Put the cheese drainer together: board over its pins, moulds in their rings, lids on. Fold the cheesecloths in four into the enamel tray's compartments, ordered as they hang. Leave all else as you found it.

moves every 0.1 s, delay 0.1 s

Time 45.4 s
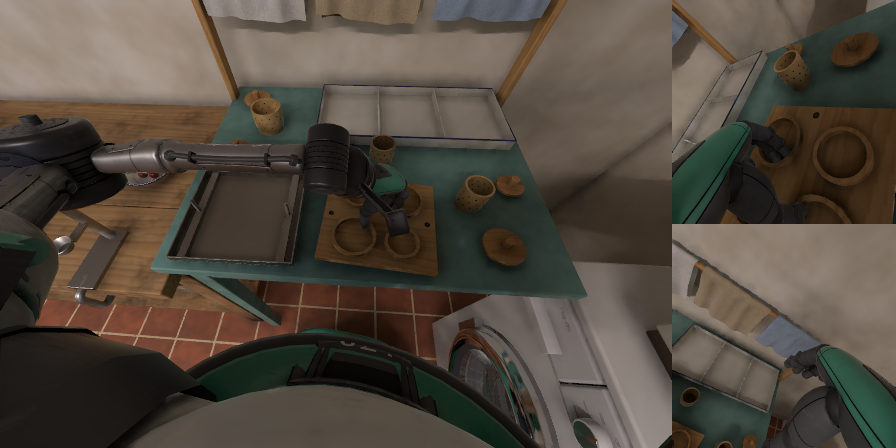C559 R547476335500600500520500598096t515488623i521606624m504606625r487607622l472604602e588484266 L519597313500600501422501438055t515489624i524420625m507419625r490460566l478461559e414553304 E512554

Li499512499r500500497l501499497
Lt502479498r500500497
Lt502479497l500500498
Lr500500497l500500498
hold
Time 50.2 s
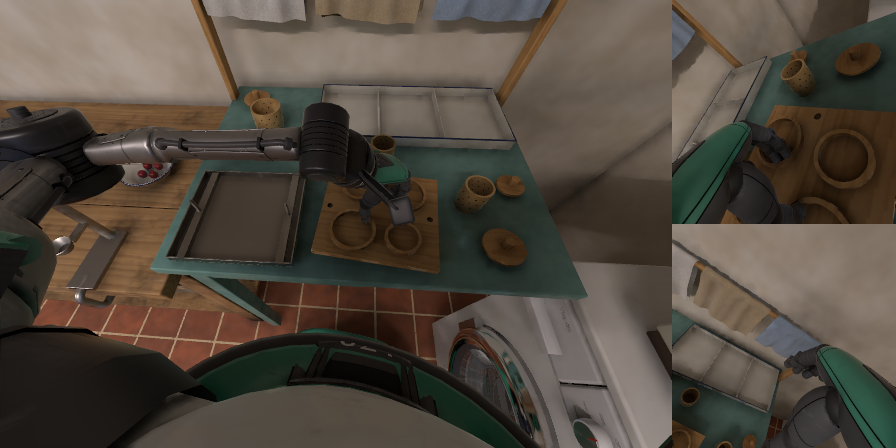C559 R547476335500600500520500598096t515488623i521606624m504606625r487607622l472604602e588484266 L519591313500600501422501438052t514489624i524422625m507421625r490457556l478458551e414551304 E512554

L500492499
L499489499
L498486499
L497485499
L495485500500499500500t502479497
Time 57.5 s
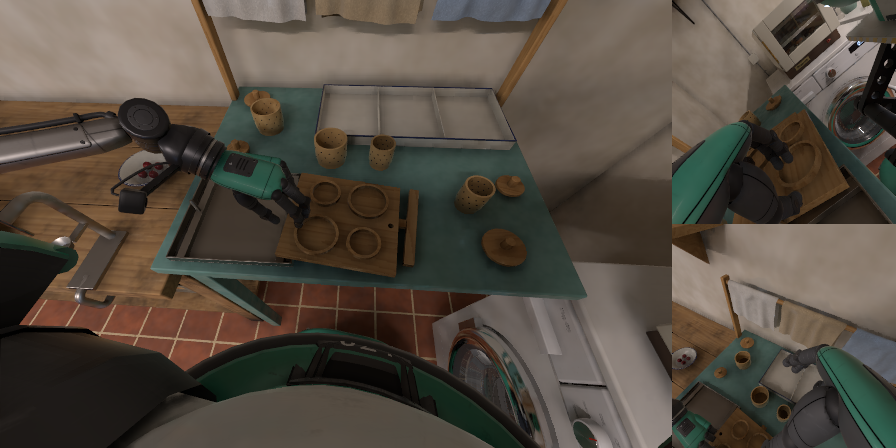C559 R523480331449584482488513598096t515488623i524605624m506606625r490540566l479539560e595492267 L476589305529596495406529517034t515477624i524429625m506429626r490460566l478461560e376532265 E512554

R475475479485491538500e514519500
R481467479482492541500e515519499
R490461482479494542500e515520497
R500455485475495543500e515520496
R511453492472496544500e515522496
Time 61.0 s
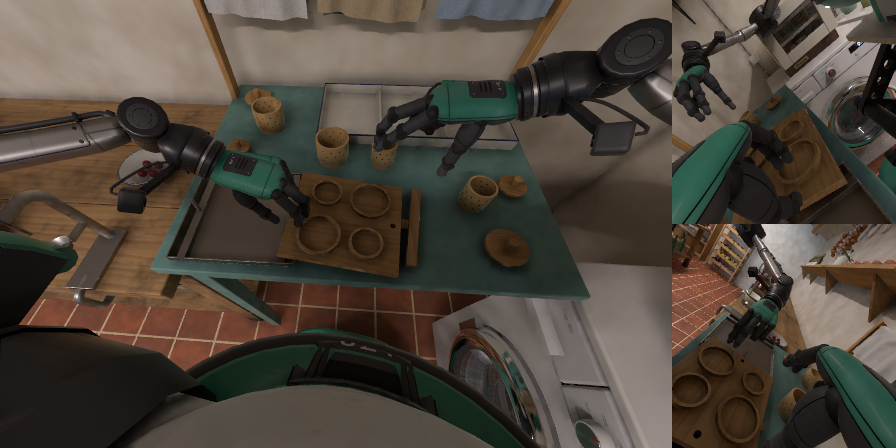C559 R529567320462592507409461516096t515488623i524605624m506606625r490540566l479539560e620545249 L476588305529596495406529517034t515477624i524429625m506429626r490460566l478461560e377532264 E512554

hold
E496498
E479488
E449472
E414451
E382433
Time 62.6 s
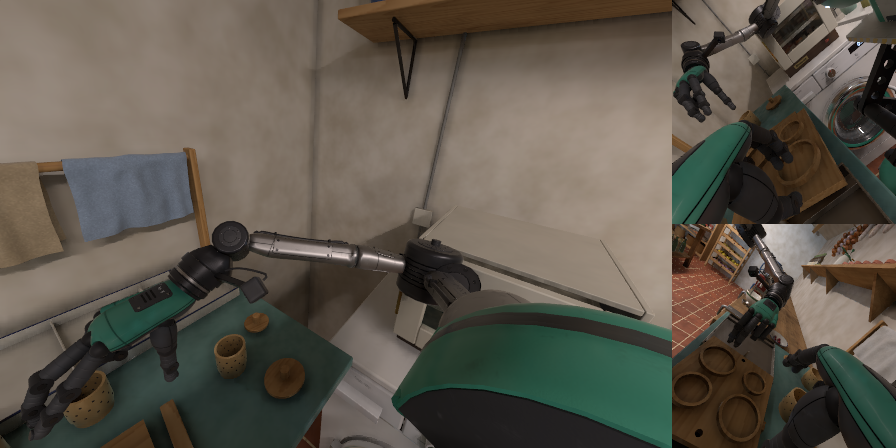C524 R438581296475592471441461429096t515488623i524605624m506606625r490540566l479539560e545559338 L425602242519596522438529427034t515477624i524429625m506429626r490460566l478461560e409546136 E452520

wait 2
L503499503
R504500505 L504499504 B500502500
R506500507 L505499506 B500504500
R508500508 L507499507 B500507500
R509499509 L509499508 B500509500
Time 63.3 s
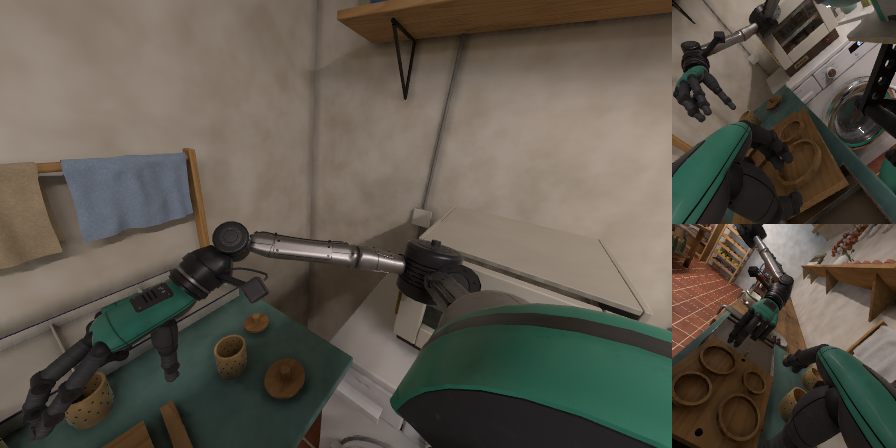C524 R439581296475592470441461429096t515488623i524605624m506606625r490540566l479539560e545559338 L425602243519596522438529427034t515477624i524429625m506429626r490460566l478461560e410546136 E451520

R510499510 L510499509 B500511500
R511500511 L510499509 B500513500
R511500512 L511499511 B500515500
R510500512 L510500511 B500516500
R509500511 L509500511 B500517500
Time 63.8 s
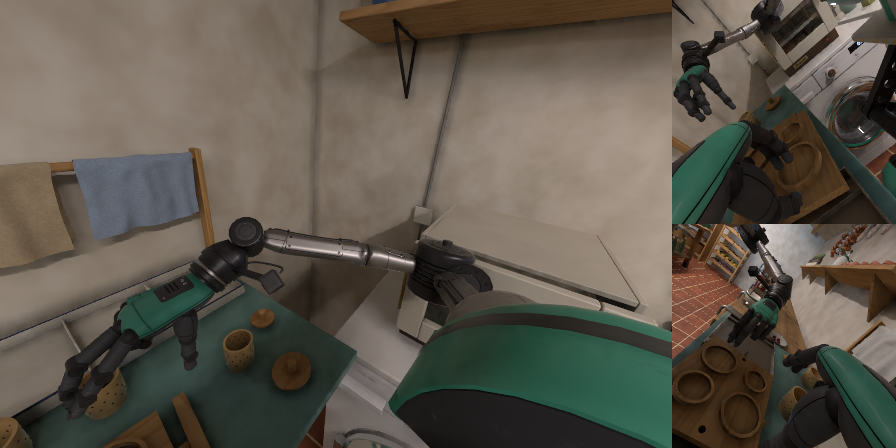C524 R442581300474592470441461429096t515488623i524605624m506606625r490540566l479539560e548558337 L428602246519596522438529427034t515477624i524429625m506429626r490460566l478461560e405549138 E451520

R510500512 L510500511 B500517501
R511500512 L511499512e493503511 B500517501
R510499511 L511499512 B500516500
R510500511 L510499511 B500515500
R508501509 L509501509 B500513500
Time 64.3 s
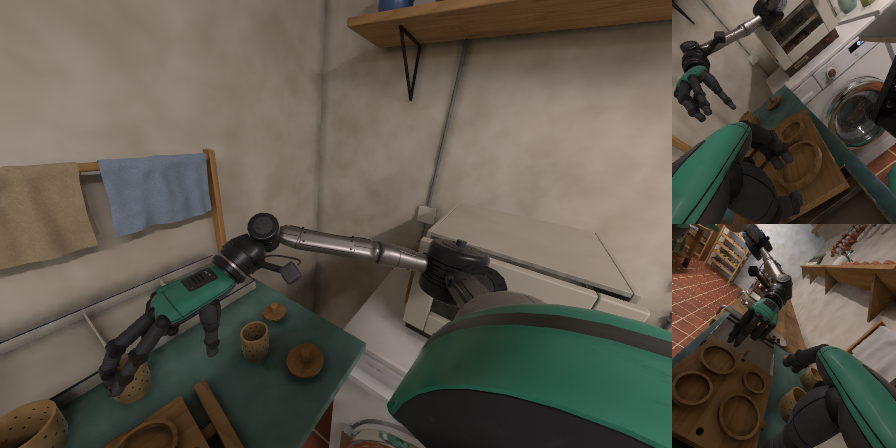C524 R448581307474592470441461429096t515488623i524605624m506606625r490540566l479539560e554557337 L434602253519596522438529427034t515477624i524429625m506429626r490460566l478461560e403552145 E451520

R507500508 L507500508 B500511500
R506499507 L506499507 B500509500
R505499505 L505499505 B500506500
R503500503 B500504500
L501500501
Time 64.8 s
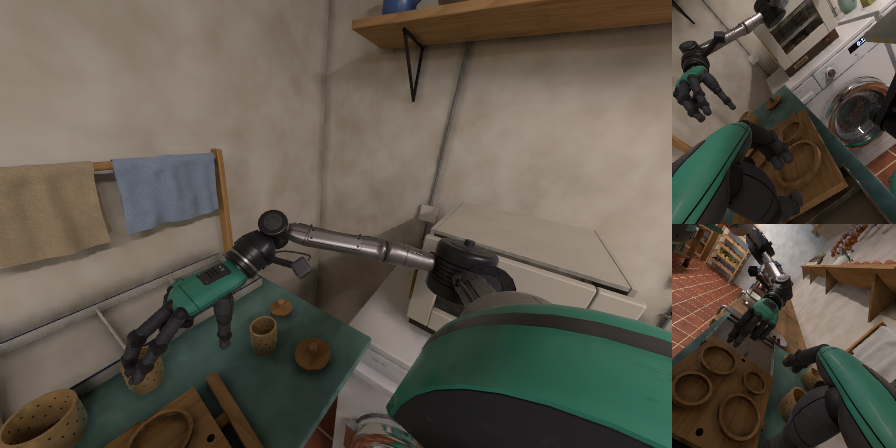C523 R451582310474592471441461429096t515488623i524605624m506606625r490540566l479539560e557556336 L437602257519596522438529427034t515477624i524429625m506429626r490460566l478461560e401554148 E451520

hold
hold
E504502
E522511
E553526
E589544
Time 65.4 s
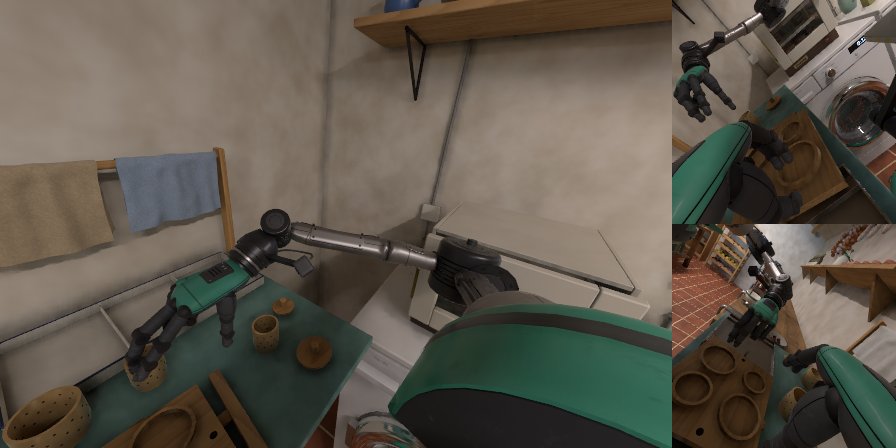C524 R452581311474592471440461430096t515488623i524605624m506606625r490540566l479539560e559556334 L438602258519596522437529428034t515477624i524429625m506429626r490460566l478461560e399554150 E452521

E621560
E642571
E651576
E646574
E628565
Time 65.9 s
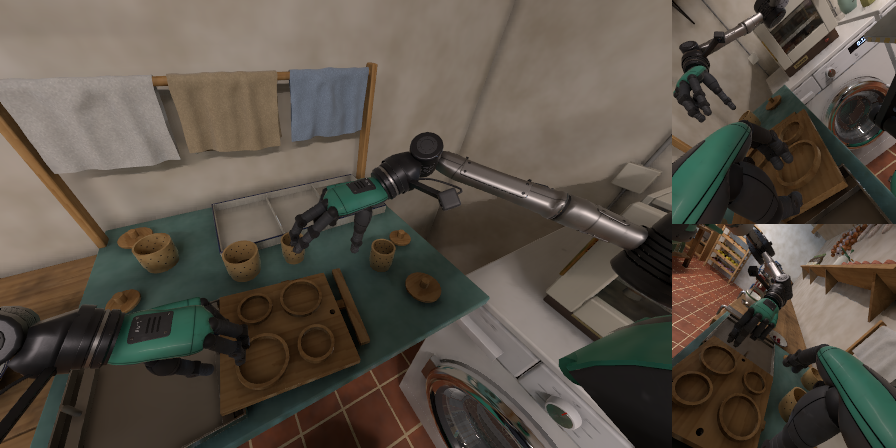C542 R506574325462592490412461474096t515488623i524605624m506606625r490540566l479539560e608549287 L465595288528596508408529474034t515477624i524429625m506429626r490460566l478461560e374547219 E485537

E598549
E561530
hold
hold
hold
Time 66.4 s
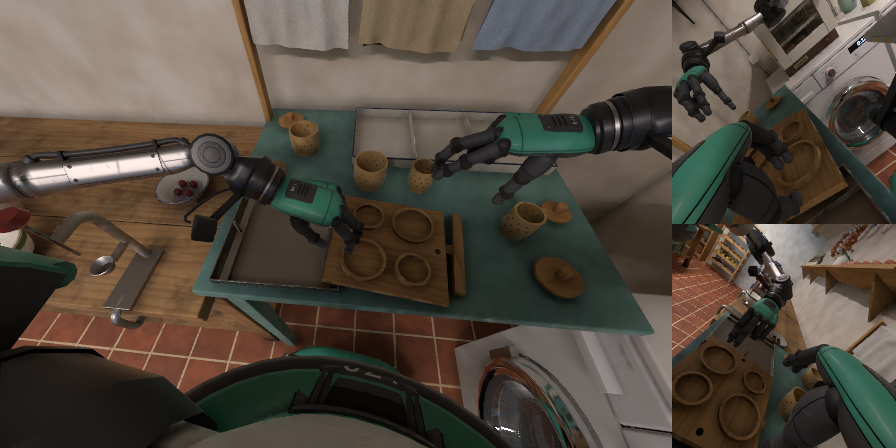C556 R552569314462592509410461519096t515488623i524605624m506606625r490540566l479539560e624544232 L498590300528596494406529520034t515477624i524429625m506429626r490460566l478461560e385541282 E514551

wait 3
Rt500503501i500494501m500497500 Lt500503500i500497500m500497500
R500500500t500508501i500489501m500492500 Lt500504500i500496500m500496500
R500501500t500512501i500486501m500488500 Li500496500
Rt500511500i500488500m500488500
Rt500511500i500489500m500488500
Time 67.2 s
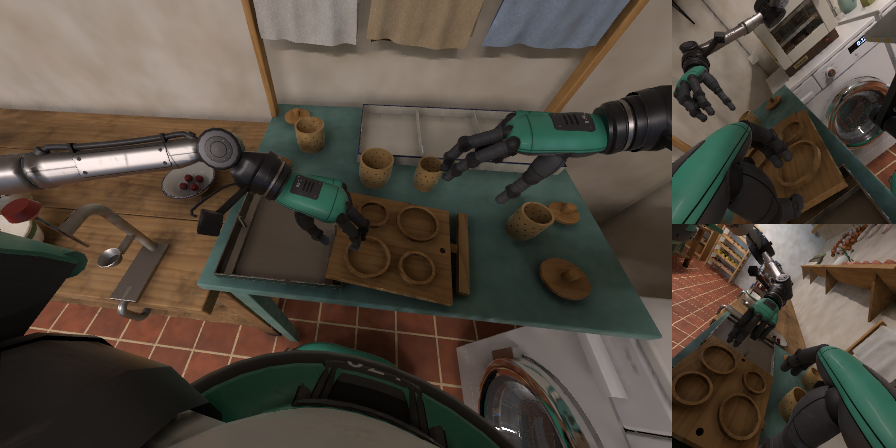C556 R553569313462592509410461520086t515495624i524595626m506599625r490540566l479539560e624544230 L499590300528596494407529521040t515481624i524426625m506425626r490460566l478461560e385541283 E514552

Rt500512500i500489500m500488500
Rt500514500i500488500m500488500
Rt500512500i500489500m500488500
Rt500511500i500495500m500489500
Rt500503500i500496500m500495500
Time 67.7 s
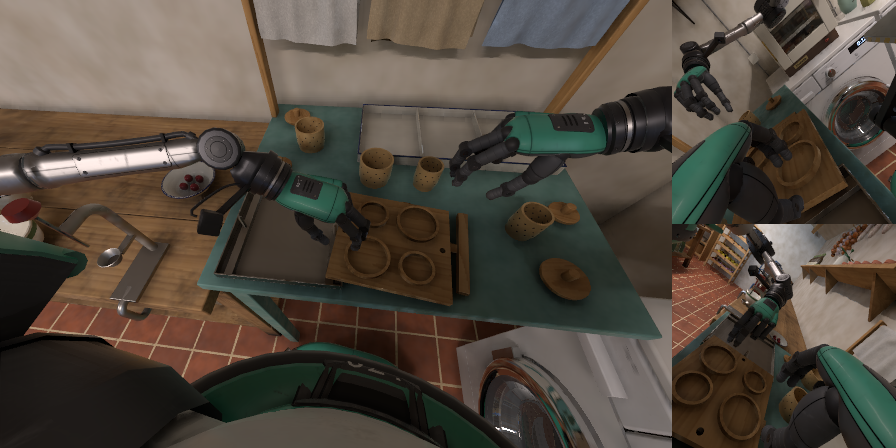C556 R553569313462592509410461520050t515514624i524577626m506580625r490540566l479539560e624544230 L499590300528596494407529521041t515481624i524425625m506425626r490460566l478461560e385541283 E514552

Rt500502500m500496500
Rt500499500m500499500
Rt500508499i499495499m500495499r500500499l500500499
Rt500501500i500500499m501500500r499500500l501500500
R500500500t500506499i500498499m500497499r500500499
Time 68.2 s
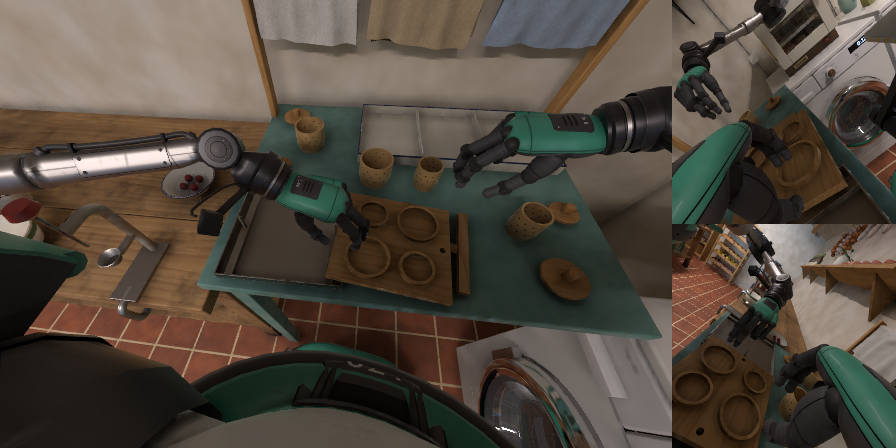C556 R553569313462592509410461520035t515521624i523571625m506572625r490540566l479539559e624544230 L499590300528596494407529521041t515481624i524425625m506425626r490460566l478461560e385541283 E514552

R500503500t500499500i500502500m500502500r500500501
R500507500 L500501500
R500512500i500502501
R500515501 L500502500
R499517501 L500502500
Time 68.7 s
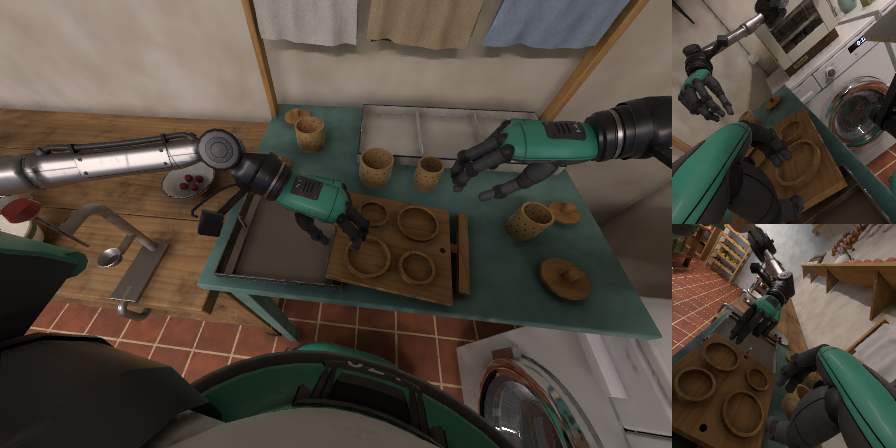C556 R553572313462592509410461520036t515522624i523572625m506573625r490540567l479539560e624544230 L499590300528596494407529521041t515481624i524425625m506425626r490460566l478461560e385541283 E514552

R498519500r500500499 L500502499
R499520500 L499502499
R499520500 L499503499
R499520500 L499503500
R499521500 L500503500
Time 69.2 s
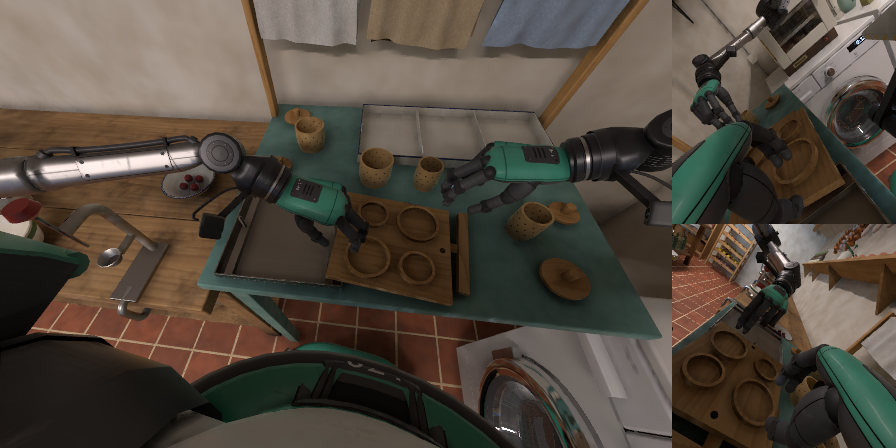C556 R552582313462592509410461520037t515521624i524573626m506573625r490540566l479539560e623547230 L498591300528596494407529521041t515481624i524425625m506425626r490460566l478461560e385542283 E514552

R499521500 L500503500
R499521500 L500503499
R500520500 L499503499
R500518500
R500513500 L499501500
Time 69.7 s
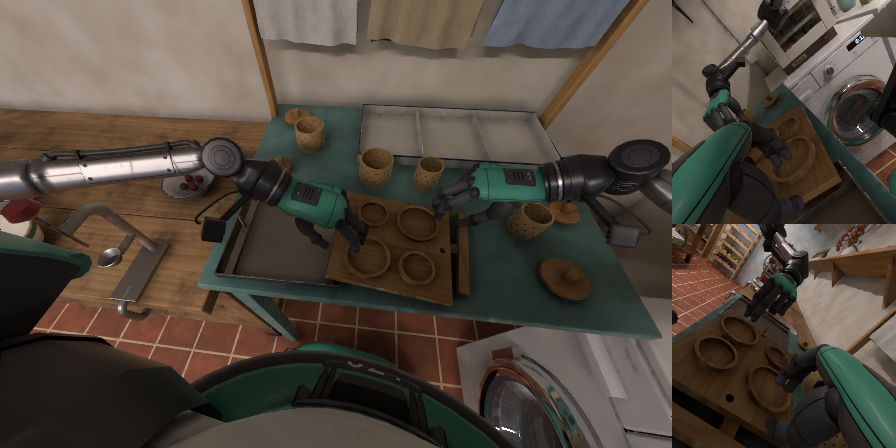C556 R552593313462592509410461520037t515521624i524573626m506573625r490540566l479539560e622551230 L498593300528596494407529521041t515481624i524425625m506425626r490460566l478461560e385542283 E514552

R500509500e500500501 L500501500
R500505500 L500501500
hold
R500500499
hold
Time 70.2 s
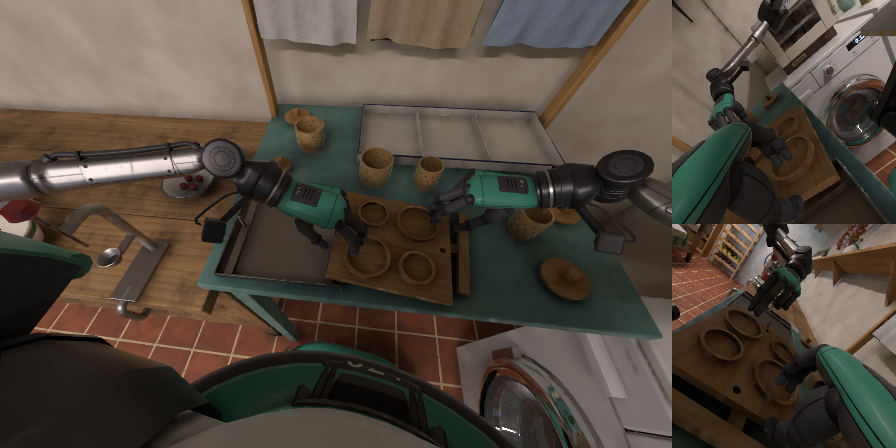C556 R552596313462592509410461520037t515521624i524573626m506573625r490540566l479539560e622552231 L498593300528596494407529521041t515481624i524425625m506425626r490460566l478461560e385542283 E514552

hold
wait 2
R500500501 L499501500
R500501501 L499502500
R499502500 L500503500
R499504500 L501504500
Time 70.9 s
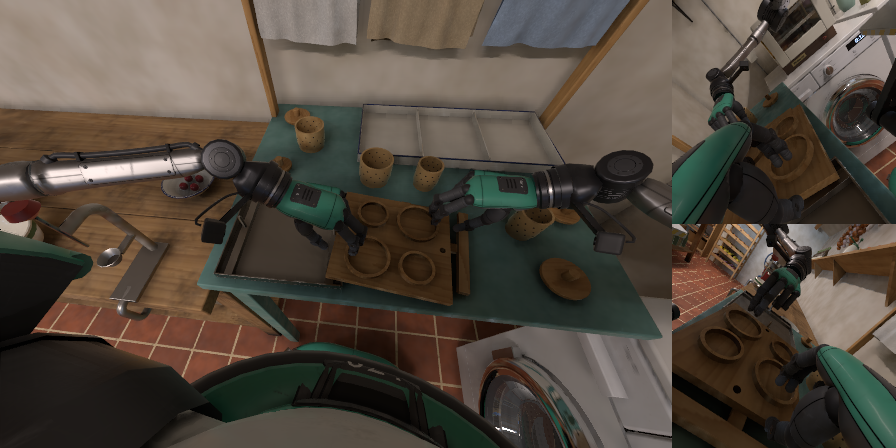C556 R552597314462592509410461520037t515521624i524573626m506573625r490540566l479539560e622552231 L498594300528596494407529521041t515481624i524425625m506425626r490460566l478461560e385542283 E514552

R499505500 L500505501
R500505500 L500506501
R500504500 L500506501
R499504500 L500505501
R499504500 L500504501
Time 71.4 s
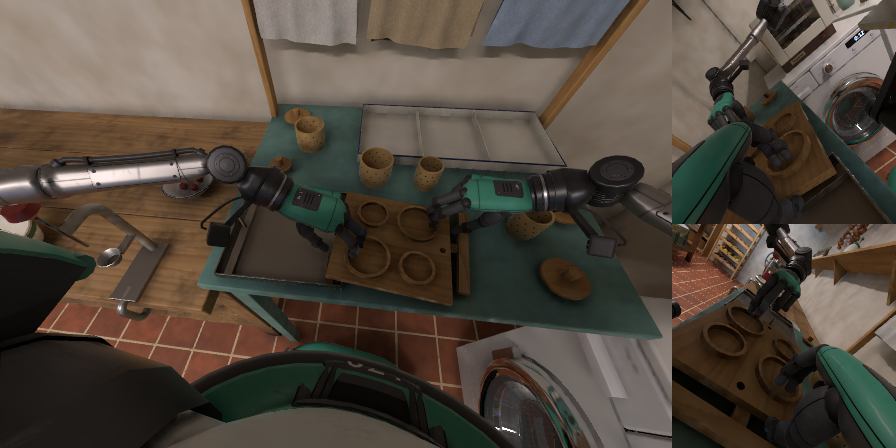C556 R552599314462592509410461520037t515521624i524573626m506573625r490540566l479539560e621553231 L498597300528596493407529521041t515481624i524425625m506425626r490460566l478461560e386543283 E514552

R499503500 L500503500
R499502500 L500502500
hold
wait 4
R500500500 L500500499
hold
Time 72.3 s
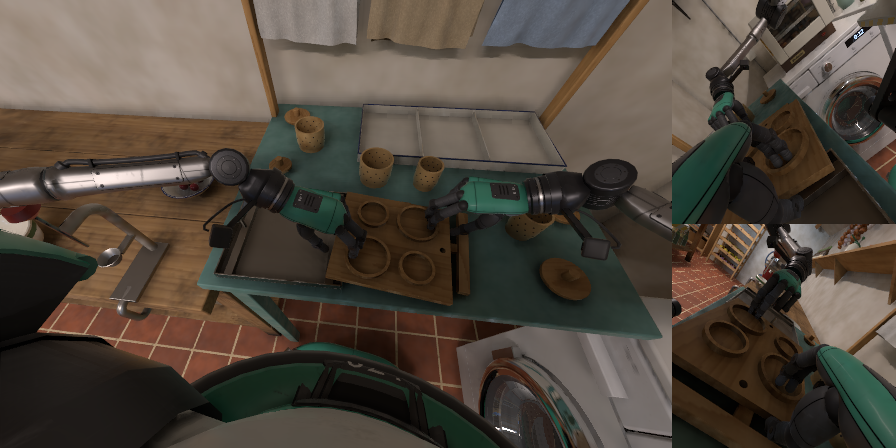C556 R551600314462592509410461520037t515521624i524573626m506573625r490540566l479539560e621553231 L498598301528596494407529521041t515481624i524425625m506425626r490460566l478461560e386544283 E514552

R500501500 L500501499
R500501500
L501500500
L501500500
hold
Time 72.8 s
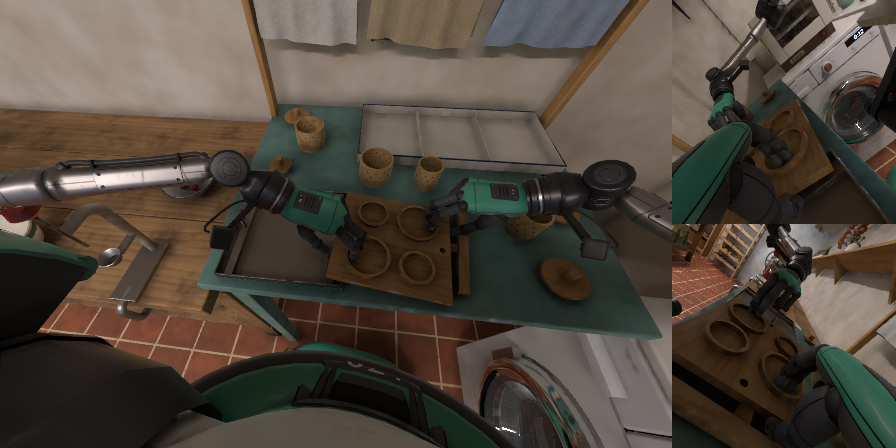C556 R551601314462592509410461520037t515521624i524573626m506573625r490540566l479539560e621554231 L498598300528596494407529521041t515481624i524425625m506425626r490460566l478461560e386544283 E514552

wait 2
Rt500502501i500497500m500498501 Lt500497500i500503500m500503500
Rt500507501i500491500m500493501 Lt500491500i500508500m500509500
Rt500511500i500487500m500489500 Lt500488500i500512500m500513500
Rt500499500i500488500m500488500 Lt500489500i500512500m500513500
Rt500507498i499498499m500498498l500500499 Lt500498499i500501499m500503498
Rt501517495i499495497m500496496r500500497l500500497 Lt501489497i499504498m500506496r500499498l501500498
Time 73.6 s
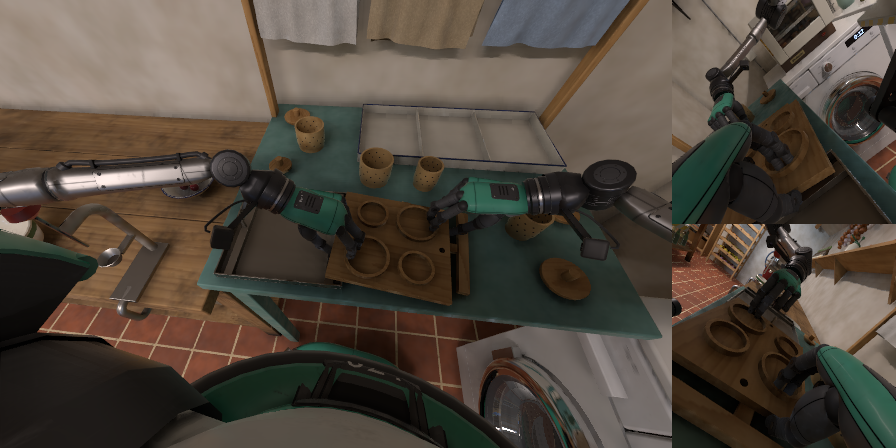C556 R551601314462592509410461520029t515523625i524566627m506567627r490540566l479539560e621554231 L498598301528596494407529521029t515476625i524432626m506432627r490460566l478461560e386544284 E514552

Rt502527492i498493496m500494495 Lt502480493i498508496m499509494r500500497l501500497
Ri499491496m500491496r500500497 Lt502478493i498511497m499512495
Ri499488496m499489496r500500497l501500498 Lt502478493i499511497r500500497l501500497
Rl501500498 Lm499513496r500500497
R499499500500500501500r500500497l500500498 L500499500500499500500l500500498
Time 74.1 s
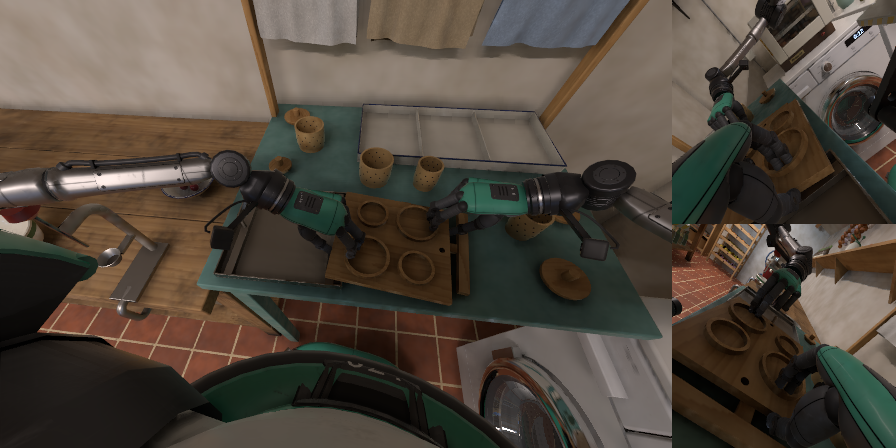C556 R551601314462592509410461520027t515526624i524567625m507568625r490540562l479539557e621554231 L498598300528596494407529521027t515474624i523432625m506432625r490460563l479461557e386544283 E514552

Ri498488497r500500497l500500498 Lr500500497l500500498
hold
Rr500501497l500501498 Lr500499497l500499498
hold
hold
Rr499501499l500501498 Lr499499498l500499498
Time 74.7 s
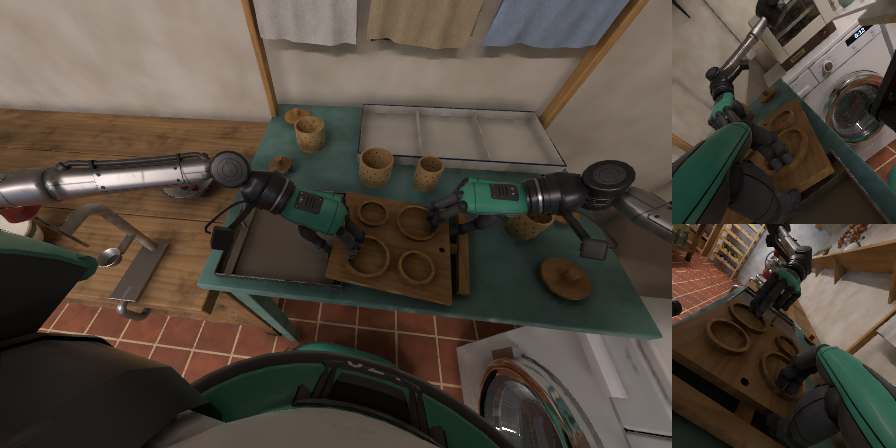C556 R551601314462592509410461520027t515525624i523567625m506568625r491541557l479540553e621554231 L498598300528596494406529521027t515474624i524432625m506432625r490459558l479460553e386544283 E514552

R500498500
R500497500500500500500 L500499500
R500495499r500502499 L499498500500500499500r500498499l500499499
R499494499500500499500 L499496499500500498500
R500492499500500499500 L499495499
R500492500500500498500 L500494500499500498500
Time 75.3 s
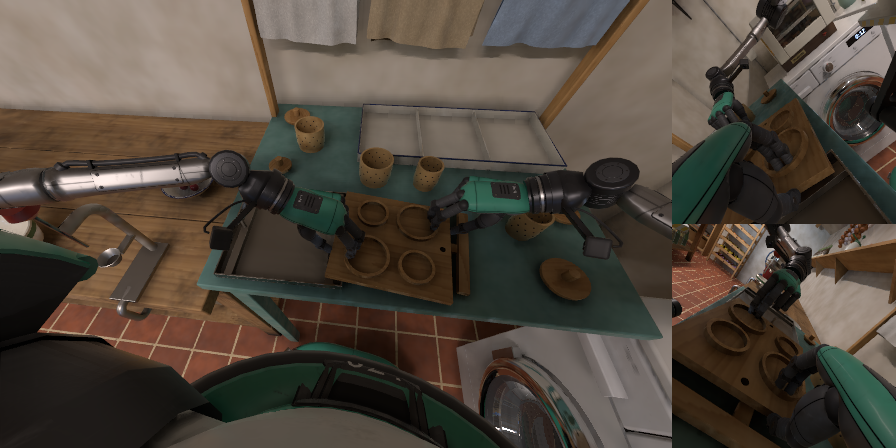C557 R551600313463592509410462520027t515525624i523567625m506568625r490543556l478541551e621553231 L498598300529595494407530521027t515474624i524432625m506432626r490458556l478458551e385544283 E514552

R500492500 L500495500499500498500
R500492500499500499500 L499496500499500498500
R500492499499500499500 L499496500500500498500
R500493499 L500496500500500498500
R500495500500500499500 L500497499
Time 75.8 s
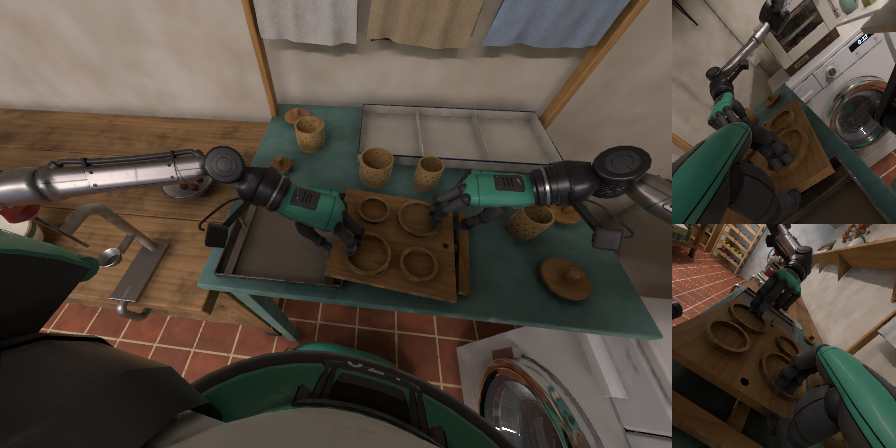C557 R551596313466594508409465520027t515526624i523567625m506568625r490543556l478541551e621551231 L498596300532595493408533521027t514474624i524432625m506432626r490457556l478458551e385543282 E514552

R500496500 L501498499499500499500
hold
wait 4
L500499499
R500498500 L500498499
R500497500 L500496499
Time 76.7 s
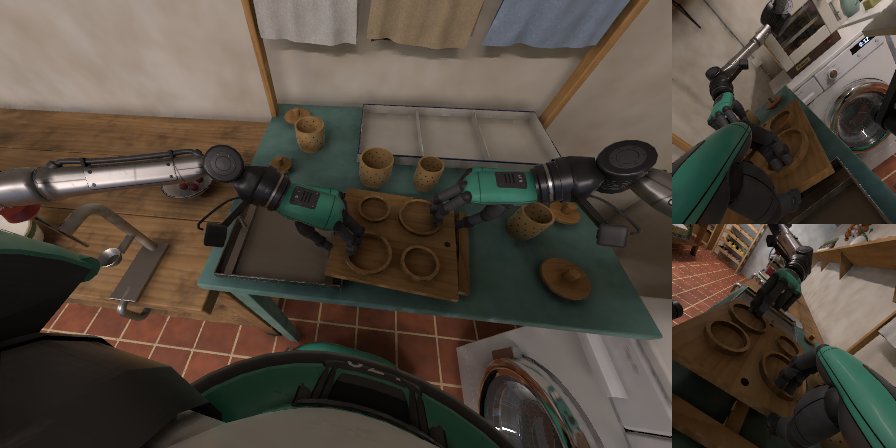C556 R551595313467594507408466521027t515526624i523567625m506568625r490543556l478541551e622551232 L498595300533594493408534521027t515474624i524432625m506432626r490457556l478458551e385543282 E514552

R500495500 L500494500
R500493500 L500493500
R500492499 L499492500
R500491499 L499491500
R498490500 L498491499
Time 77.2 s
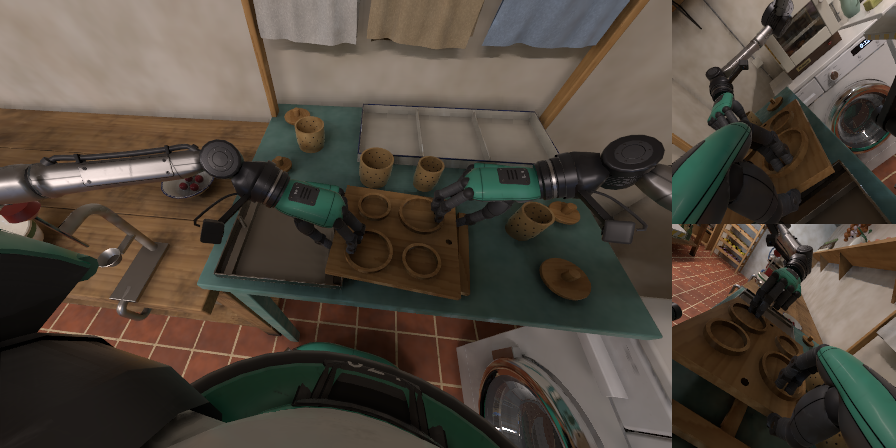C557 R551593314467594507408466521027t515526624i523567625m506568625r490543556l478541551e622550232 L498592300533594493408534521027t515474624i524432625m506432626r490457556l478458551e384542282 E514552

R497489501 L497491499
R493491501 L493492500
R491493502500499501500 L490493501500499500500
R487495503 L487495501
R484497504500499501500e497500511 L484497501499499500500
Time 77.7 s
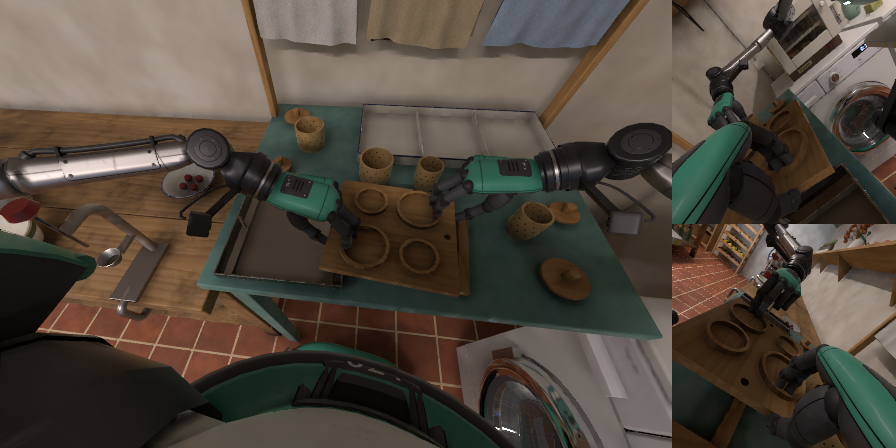C556 R549589314467594507408466520027t515526624i523567625m506568625r490543556l478541551e621550233 L496589300533594493408534520027t515474624i524432625m506432626r490457556l478458551e383540279 E514552

R481498504 L482498501499499499500
R481498504500499501500 L480499502
R480498504 L480500502500499500500
R480499505500499500500 L480499502500499500500
R479499505 L480499501500498500500
